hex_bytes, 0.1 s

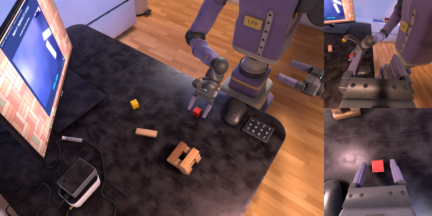R 98 699 539, -44 71 -55, -78 0 62, 54. L 347 492 516, -70 7 71, 71 1 70, 68. Camera 1459, -4 78 62, 100 5 0

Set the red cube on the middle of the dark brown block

800800800800800800CD1800800800800800800000
